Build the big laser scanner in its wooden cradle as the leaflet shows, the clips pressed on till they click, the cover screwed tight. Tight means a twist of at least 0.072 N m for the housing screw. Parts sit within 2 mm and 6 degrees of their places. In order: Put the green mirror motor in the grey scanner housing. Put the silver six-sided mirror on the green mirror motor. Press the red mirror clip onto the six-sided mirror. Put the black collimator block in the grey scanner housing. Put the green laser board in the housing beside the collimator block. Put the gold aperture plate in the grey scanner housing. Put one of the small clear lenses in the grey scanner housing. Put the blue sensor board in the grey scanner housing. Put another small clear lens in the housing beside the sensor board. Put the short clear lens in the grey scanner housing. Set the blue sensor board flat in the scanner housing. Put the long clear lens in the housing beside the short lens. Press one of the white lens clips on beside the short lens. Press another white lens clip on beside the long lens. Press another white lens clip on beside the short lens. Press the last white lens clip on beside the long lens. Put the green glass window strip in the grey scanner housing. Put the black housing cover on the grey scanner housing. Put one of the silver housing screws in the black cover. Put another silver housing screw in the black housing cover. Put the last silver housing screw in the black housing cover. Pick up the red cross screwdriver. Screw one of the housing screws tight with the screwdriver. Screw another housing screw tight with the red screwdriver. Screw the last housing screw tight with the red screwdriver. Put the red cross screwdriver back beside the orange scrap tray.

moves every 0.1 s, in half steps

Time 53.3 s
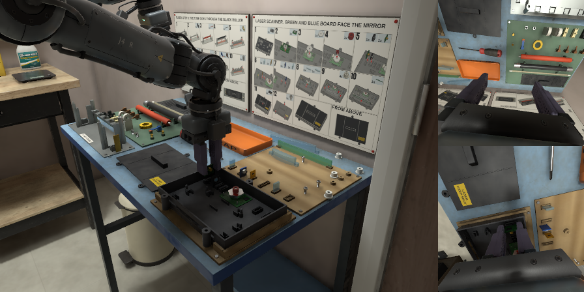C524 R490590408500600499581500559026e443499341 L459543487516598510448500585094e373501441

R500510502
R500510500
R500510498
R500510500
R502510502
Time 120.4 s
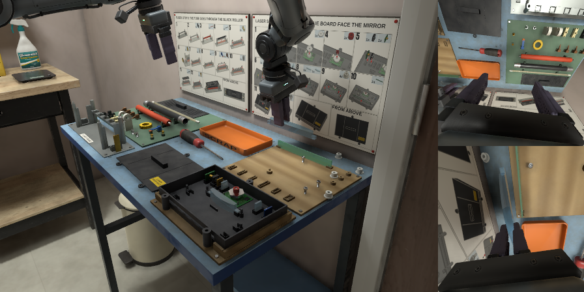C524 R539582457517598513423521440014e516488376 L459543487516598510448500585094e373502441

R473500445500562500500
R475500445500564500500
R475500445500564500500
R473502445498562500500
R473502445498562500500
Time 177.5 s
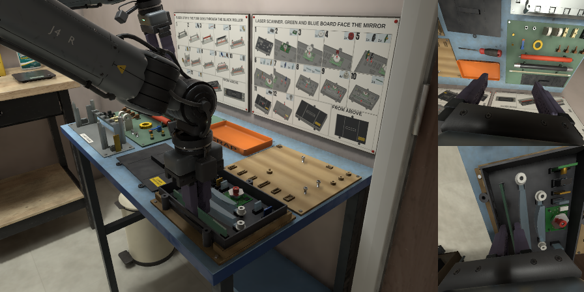C524 R485595376500600500579500562017e427488330 L459543487516598510448500585094e373501441

hold
hold
hold
R500496500
R500492500
R500484500
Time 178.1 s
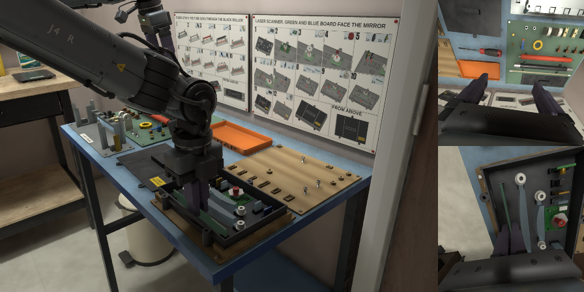C524 R486594376500600500579500562008e427488329 L459543487516598510448500585094e373501441

R500476500
R493468509
R488462526
R476470554500502500500
R464488579
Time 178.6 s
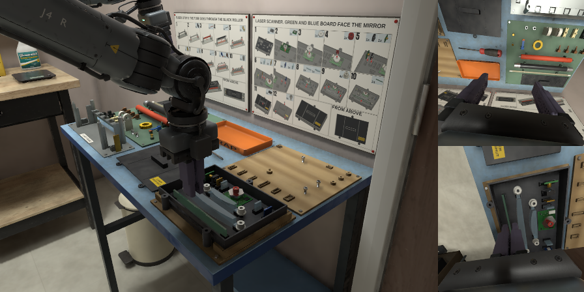C524 R483586382500600500579500561008e426486327 L459543487516598510448500585094e373501441

R456500592e557530499
R456502594500502500500e563536512
R456500592e557538527
R454500594500502502500e550538545
R454500594
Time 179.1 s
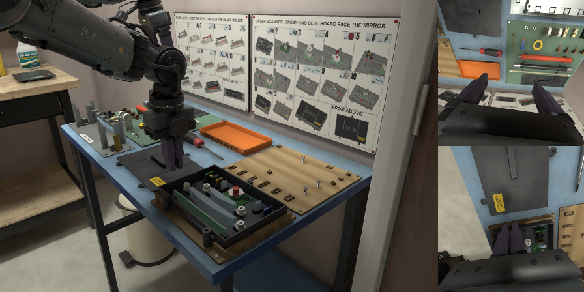C524 R470586407500600500580500560008e442495332 L459543487516598510448500585094e372501441

R456500594500502500500
R456502592
R459508587
R466510570
R477508548
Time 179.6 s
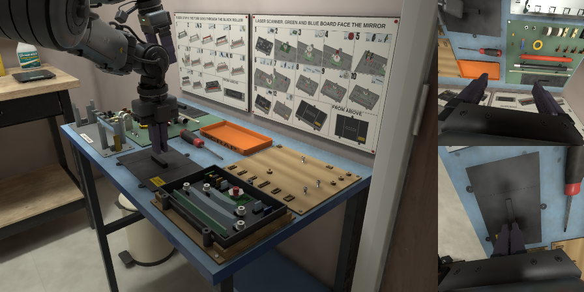C524 R459587431500600500581500559008e446502351 L459543487516598510448500585094e372501441

R488506526
hold
hold
hold
hold
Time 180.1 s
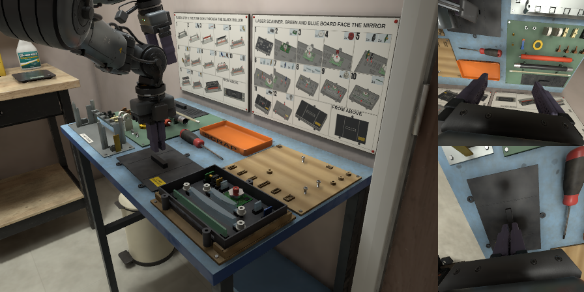C524 R458588434500600500581500559008e446502355 L459543487516598510448500585094e372501441

R500500500500502500514
hold
hold
hold
hold
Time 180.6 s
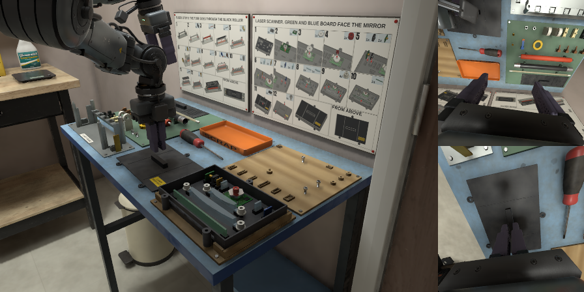C524 R458588434500600500581500559017e446502355 L459543487516598510448500585094e372501441

hold
R500502500
R500512500
R498524498
R498534498
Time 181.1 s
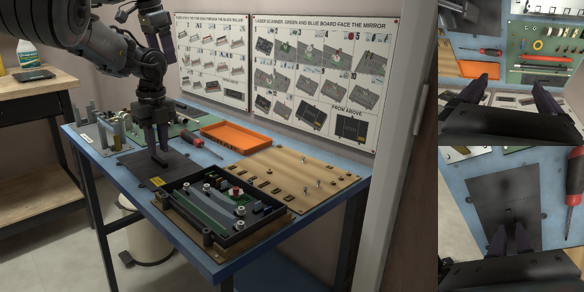C524 R457591434500600500581500559022e444502356 L459543487516598510448500585094e372501441

R500536498
R500530500
R500522500
R502512500
hold
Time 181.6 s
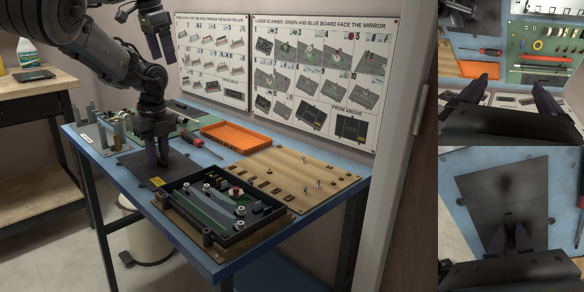C524 R457598433500600500581500559022e442501358 L459543487516598510448500585094e372501441

hold
hold
R500500500500500500478
hold
hold
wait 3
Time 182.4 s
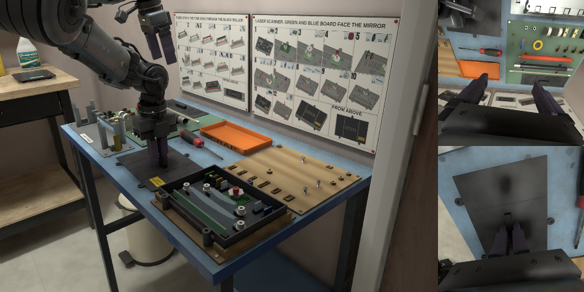C524 R457598434500600500581500559014e442501358 L459543487516598510448500585094e373501441

R500498500
R500496500
R500492500e507502493
R500488500
R500484500
